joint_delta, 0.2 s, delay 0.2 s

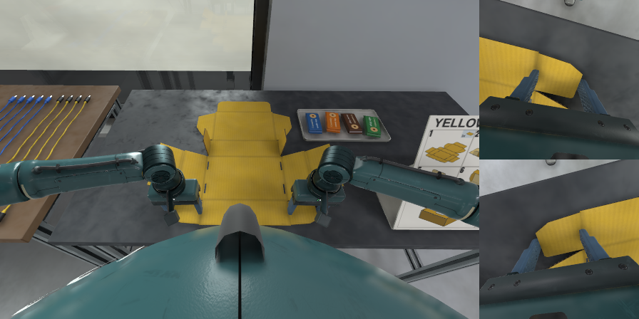R joints 45 49 -75 113 58 -81 62, 362 -180 15, 0 6 -100, 0 100 6, 70. L joints 59 44 -91 112 61 -75 71, 363 151 14, 0 -5 -100, 0 100 -5, 70. Torso joints 442. Base. Head 0 52. Camera 105 0 563, 62 0 -78, 0 -100 0

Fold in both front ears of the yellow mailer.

R516507527534539484510499 L517512528536535488506499 B500500500 E501500
